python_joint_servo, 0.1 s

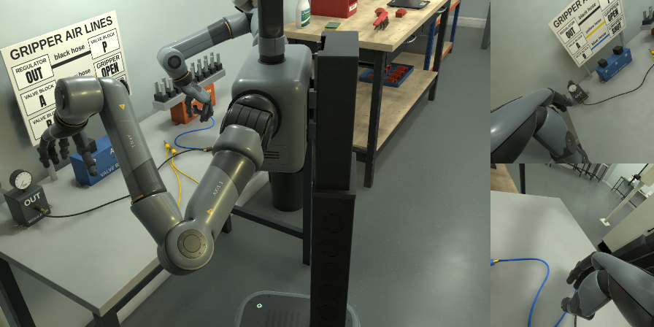R joints 51 94 -59 118 -80 98 31, 366 -307 959, 26 -4 -96, -96 -13 -25, 26, tips 17 26 124, 25 67 125, 6 68 124, -13 40 67. L joints 14 62 21 136 80 -99 18, 457 299 1138, 0 1 -100, -91 42 0, 96, tips 17 13 122, 29 -106 123, 6 -107 125, -18 -107 121. Torso joints 654. Base. Camera -122 1115 1687, 19 -83 -53, -98 -19 -6
right.servo_j([0.885, 1.634, -1.030, 2.059, -1.390, 1.707, 0.542])
right.gripper.move(0.026)
right.move_thumb(0.017, 0.026, 0.124)
right.move_index(0.025, 0.067, 0.125)
right.move_middle(0.006, 0.068, 0.124)
right.move_ring(-0.013, 0.040, 0.067)
left.servo_j([0.249, 1.083, 0.365, 2.368, 1.394, -1.732, 0.316])
left.gripper.move(0.096)
left.move_thumb(0.017, 0.013, 0.122)
left.move_index(0.029, -0.106, 0.123)
left.move_middle(0.006, -0.107, 0.125)
left.move_ring(-0.018, -0.107, 0.121)
torso.move(0.654)
base.move(0.000, 0.000, 0.000)

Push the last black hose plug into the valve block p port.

right.servo_j([0.866, 1.598, -1.039, 2.024, -1.302, 1.695, 0.778])
right.move_thumb(0.017, 0.026, 0.123)
right.move_index(0.025, 0.068, 0.125)
right.move_middle(0.006, 0.067, 0.124)
